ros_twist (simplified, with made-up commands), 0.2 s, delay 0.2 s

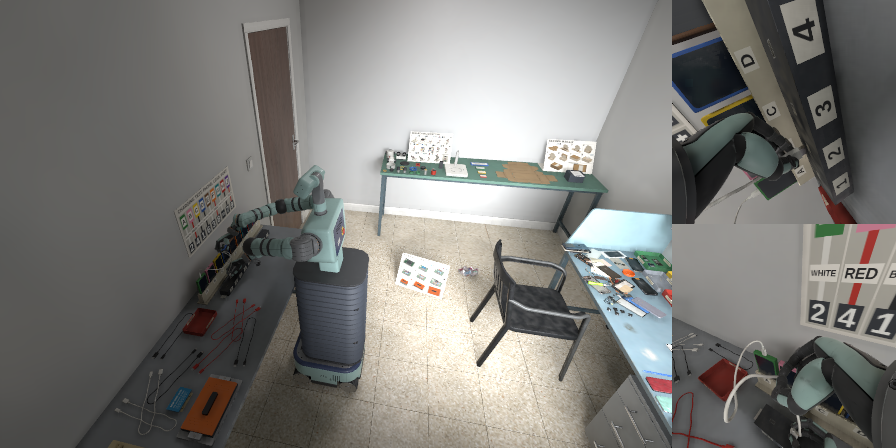R 556 133 1024, -21 69 -69, 98 19 -11, 0, tips 14 34 90, 16 45 91, 5 38 54. L 555 109 844, 15 88 -45, -98 18 5, 2, tips 13 -31 104, 17 -46 105, 3 -45 105. Base. Camera -353 1381 2147, 18 -81 -55, -98 -21 -1

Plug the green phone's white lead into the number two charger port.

right_twist: {linear: {x: 0.000, y: 0.000, z: 0.000}, angular: {x: 0.00, y: 0.00, z: 0.00}}
right_gripper: {position: 0.000}
right_thumb: {thumb_x: 0.000, thumb_y: 0.000, thumb_z: 0.000}
right_index: {index_x: 0.000, index_y: 0.000, index_z: 0.000}
right_middle: {middle_x: 0.000, middle_y: 0.000, middle_z: 0.000}
left_twist: {linear: {x: 0.000, y: -0.002, z: -0.013}, angular: {x: 0.00, y: 0.00, z: 0.00}}
left_gripper: {position: 0.000}
left_thumb: {thumb_x: 0.000, thumb_y: 0.000, thumb_z: 0.000}
left_index: {index_x: 0.000, index_y: 0.000, index_z: 0.000}
left_middle: {middle_x: 0.000, middle_y: 0.000, middle_z: 0.000}
cmd_vel: {linear: {x: 0.000, y: 0.000}, angular: {z: 0.00}}
